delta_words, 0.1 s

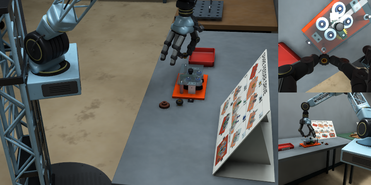R 163 819 1746, -1 100 1, -81 0 -59, 21, tips 0 -24 175, 30 95 176, 0 20 177, -30 99 175. Camera 949, -2 50 86, 100 5 0

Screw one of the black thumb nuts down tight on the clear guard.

R right 0 tipaway 0 close 15t500522491i500500500m500467484r500496501
